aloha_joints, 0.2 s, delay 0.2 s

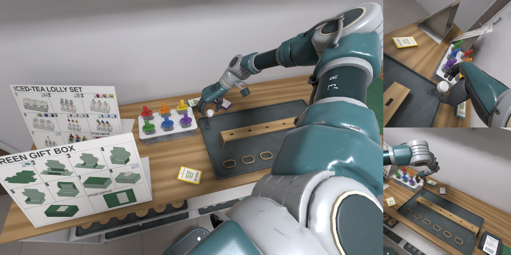R joints -67 115 23 79 163 -47 -105, 476 -395 1020, 0 0 -100, 36 93 0, 46, tips 15 16 125, 23 77 125, 6 77 125, -10 40 66, -22 39 60. Torso joints 881. Base. Head -34 54. Camera 113 -48 1592, 48 -33 -82, -57 -82 0
[-1.165, 2.004, 0.405, 1.379, 2.852, -0.814, -1.827, 0.48, 0.015, 0.016, 0.125, 0.023, 0.077, 0.125, 0.006, 0.077, 0.125, -0.010, 0.040, 0.066, -0.022, 0.039, 0.060, 0.881, 0.000, 0.000, 0.000, -0.601, 0.950]

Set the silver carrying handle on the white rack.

[-1.132, 1.940, 0.411, 1.450, 2.777, -0.706, -1.682, 0.48, 0.015, 0.016, 0.124, 0.023, 0.078, 0.125, 0.006, 0.077, 0.125, -0.010, 0.040, 0.066, -0.021, 0.039, 0.060, 0.879, 0.000, 0.000, 0.000, -0.601, 0.950]
